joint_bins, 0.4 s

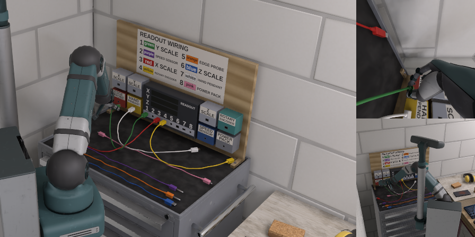R joints -61 46 92 -19 -51, 423 625 82, 66 22 -72, -18 97 14, 0, tips 15 28 125, 25 47 120, 5 40 64. Torso joints 732. Base. Camera -255 -1235 1118, 41 78 -48, 90 -43 6

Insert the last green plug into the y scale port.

132 114 147 102 179 0 128 128 128 128 128 128 128 128 128 128 128 128 128
